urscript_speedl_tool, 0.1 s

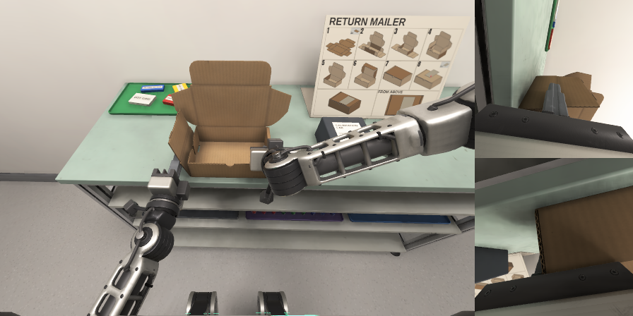R 87 406 351, 2 60 80, -100 1 2, 9. L -154 392 311, 4 0 100, 0 -100 0, 0. Base. Head 0 52. Camera 444, 0 78 62, 100 0 0

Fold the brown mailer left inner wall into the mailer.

speedl(in_tool([0.000, 0.000, 0.000, 0.00, 0.00, 0.00]), a=5) # right
rq_move(255) # right
speedl(in_tool([0.000, 0.000, 0.000, 0.00, 0.00, 0.00]), a=5) # left
rq_move(255) # left
set_base([0.000, 0.000, 0.00])
set_head([0.00, 0.00])
